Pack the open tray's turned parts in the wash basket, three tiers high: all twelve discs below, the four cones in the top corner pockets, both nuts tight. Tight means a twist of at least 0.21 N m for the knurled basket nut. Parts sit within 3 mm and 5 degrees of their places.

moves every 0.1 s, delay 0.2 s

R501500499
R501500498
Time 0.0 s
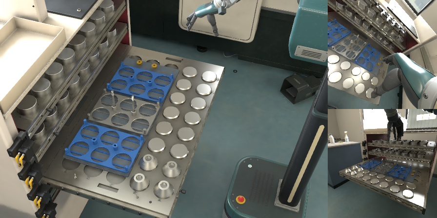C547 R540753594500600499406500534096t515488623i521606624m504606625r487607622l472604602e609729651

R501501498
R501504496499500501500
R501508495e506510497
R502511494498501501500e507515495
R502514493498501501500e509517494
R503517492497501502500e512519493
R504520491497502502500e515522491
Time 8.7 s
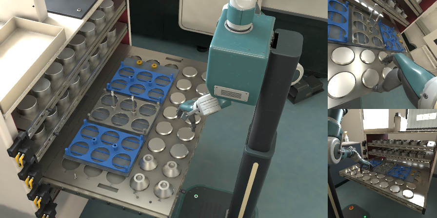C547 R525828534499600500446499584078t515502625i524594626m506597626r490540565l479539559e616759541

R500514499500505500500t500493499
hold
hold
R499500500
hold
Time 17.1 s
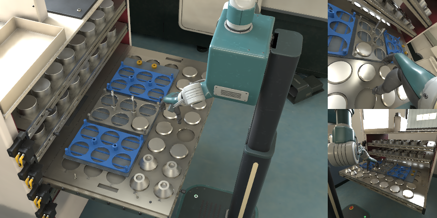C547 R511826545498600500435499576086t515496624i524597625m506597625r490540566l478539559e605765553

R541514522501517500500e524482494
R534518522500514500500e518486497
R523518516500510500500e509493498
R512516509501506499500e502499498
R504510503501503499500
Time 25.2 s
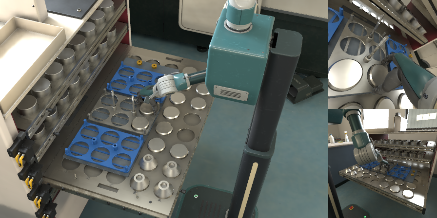C547 R482839568498600500428499569086t515496625i524597626m506597625r490540563l479540556e582770564

R501498499l500500501
R502492500
R505486502500501500500
R517486509500505500500e515493508
R530490516500509500500e525490507
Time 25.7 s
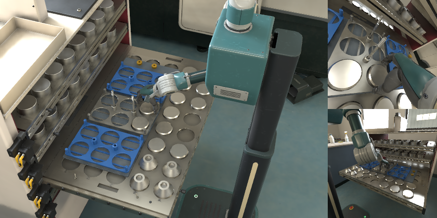C547 R483837568498600500428499569085t515497625i524597626m506597625r490540566l479539559e582770565

R539495521500513500500e530488503
R542497523500516500500e531488498
R542499524501517500500e530488496
R542501524501517500500
R539503522500515500500
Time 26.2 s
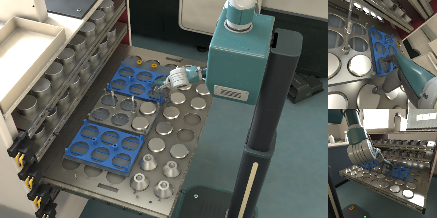C547 R500833578498600500444499583085t515497625i524597626m506597625r490540566l479539559e594765566

R533505519500512500500
R524506513501508500500
R516507508501505499500
R508504504
hold
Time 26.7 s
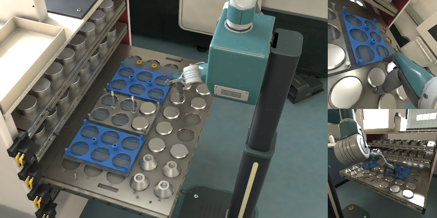C547 R517835588498600501463498593085t515497625i524597626m506597625r490540566l479539559e606760564

R500500499500500500500
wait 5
R499500500
hold
R499500499
hold
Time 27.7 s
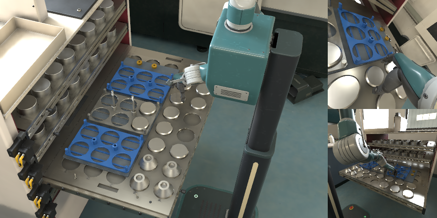C547 R518836588498600501464499593085t515497625i524597626m506597625r490540566l479539559e607760563

hold
R500507499
R500513499
R500516499e495504500
R500514499t500502500i500498500m500498500
R500511500t500506501m500497500r500500499
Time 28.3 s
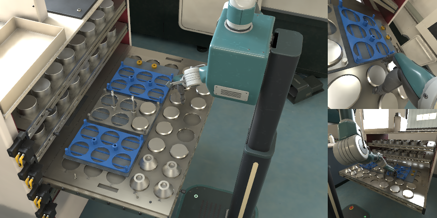C547 R518840588498600501464499593085t515497625i524597626m506597625r490540566l479539559e606761562

R500507499t500501500m500498500r499500500
R500503499t500506500i500497500m500496500r500500499
R500501499t500498499i499500500m501500500r500500501
Ri500501500m500501500
Rt500501500i500498500m500497500
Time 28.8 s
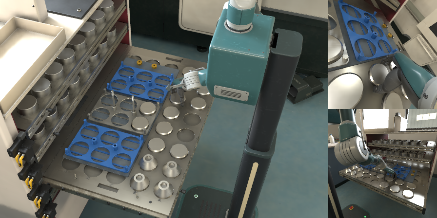C547 R518844588498600501464499593077t515501625i524593626m506593625r490540566l479539559e605762562

Rt500505500i500491500m500491500
Ri500489500m500489500
Rt500506500i500501500m500495500
R500501499t501508501i500499500m500498500r500500499
Rt501523500i499492500m500492499r500500497l500500498
Rt502536496i499483499m500485497l501500497
Rt503539495i499482499m500482497r500500497
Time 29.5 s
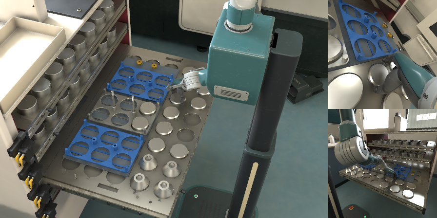C547 R518844588498600501464499593072t515502624i524590626m506588625r490540566l479539560e605762562

Rt503539494i499481499m500481497r500500497l501501497
Ri498481499r500500497
Rr500500497l500500498
Rr500500497l500500498
R499500500
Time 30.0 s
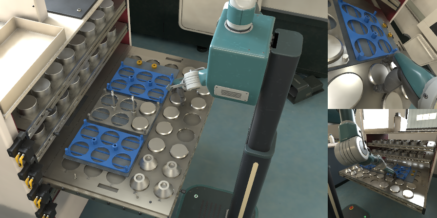C547 R518844588499600500464499593069t515504625i524588625m506587625r490540562l479540555e605762562

R499492500r500501497l500501498
R499481499
R494468498501497500500
R487460496501494500500r500501499l500501499e502490517
R472466493500492500500e488498518
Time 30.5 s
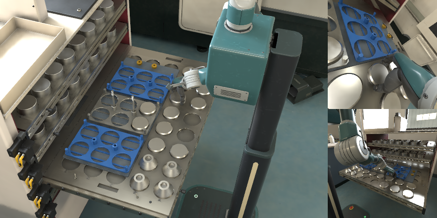C547 R518841588499600500464499593068t515505625i524588625m506588625r490541558l479541552e606761562

R458477490500491500500e474509514
R449488488500489500500r499501499l500500499e464515509
R448494487500488500500e461515507
R448498487500488500500e459514506
R448500487500488500500e458513504
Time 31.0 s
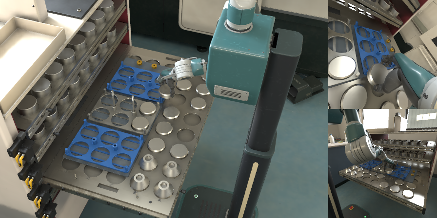C547 R502827585499600501451498587068t515505625i524588625m506588625r490542557l478542551e598763569

R448502487500489501500e457511502
R450503487500490501500
R454505488500491501500
R459507490500492501500
R471509492500495500500
